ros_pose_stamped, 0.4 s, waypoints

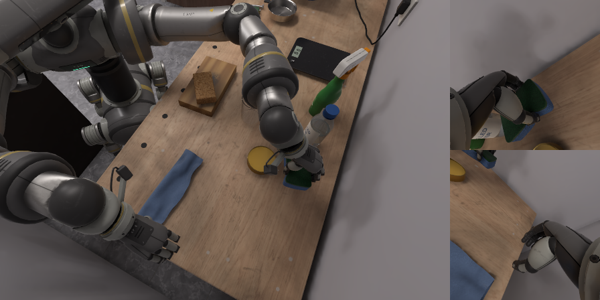R 839 130 102, 0 0 -100, 71 70 0, 39, tips 12 14 105, 18 65 105, 3 66 105, -10 66 102, -23 68 92. L 805 488 78, 0 0 -100, -57 -82 0, 48, tips 14 -8 105, 17 -69 106, 3 -68 106, -11 -64 102, -24 -64 92. Camera 925 238 632, -40 15 -90, 32 95 1
right_pose: {position: {x: 0.8394, y: 0.1295, z: 0.1017}, orientation: {x: 0.387, y: 0.922, z: 0.001, w: 0.001}}
right_gripper: {position: 0.0393}
right_thumb: {thumb_x: 0.0121, thumb_y: 0.0136, thumb_z: 0.1047}
right_index: {index_x: 0.0178, index_y: 0.0653, index_z: 0.1051}
right_middle: {middle_x: 0.0034, middle_y: 0.0657, middle_z: 0.1053}
right_ring: {ring_x: -0.0104, ring_y: 0.0659, ring_z: 0.1024}
right_little: {little_x: -0.0232, little_y: 0.0682, little_z: 0.0920}
left_pose: {position: {x: 0.8055, y: 0.4878, z: 0.0777}, orientation: {x: 0.954, y: -0.298, z: 0.002, w: 0.002}}
left_gripper: {position: 0.0480}
left_thumb: {thumb_x: 0.0137, thumb_y: -0.0076, thumb_z: 0.1049}
left_index: {index_x: 0.0173, index_y: -0.0689, index_z: 0.1056}
left_middle: {middle_x: 0.0031, middle_y: -0.0676, middle_z: 0.1056}
left_ring: {ring_x: -0.0112, ring_y: -0.0644, ring_z: 0.1020}
left_little: {little_x: -0.0236, little_y: -0.0644, little_z: 0.0915}

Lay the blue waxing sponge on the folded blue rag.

right_pose: {position: {x: 0.8393, y: 0.1293, z: 0.1015}, orientation: {x: 0.387, y: 0.922, z: 0.002, w: 0.001}}
right_gripper: {position: 0.0396}
right_thumb: {thumb_x: 0.0122, thumb_y: 0.0141, thumb_z: 0.1047}
right_index: {index_x: 0.0178, index_y: 0.0655, index_z: 0.1051}
right_middle: {middle_x: 0.0034, middle_y: 0.0649, middle_z: 0.1053}
right_ring: {ring_x: -0.0104, ring_y: 0.0653, ring_z: 0.1024}
right_little: {little_x: -0.0231, little_y: 0.0671, little_z: 0.0922}
left_pose: {position: {x: 0.7930, y: 0.4124, z: 0.0935}, orientation: {x: 0.952, y: -0.305, z: 0.002, w: 0.001}}
left_gripper: {position: 0.0311}
left_thumb: {thumb_x: 0.0127, thumb_y: -0.0166, thumb_z: 0.1039}
left_index: {index_x: 0.0173, index_y: -0.0654, index_z: 0.1046}
left_middle: {middle_x: 0.0033, middle_y: -0.0659, middle_z: 0.1050}
left_ring: {ring_x: -0.0110, ring_y: -0.0620, ring_z: 0.1016}
left_little: {little_x: -0.0234, little_y: -0.0634, little_z: 0.0915}
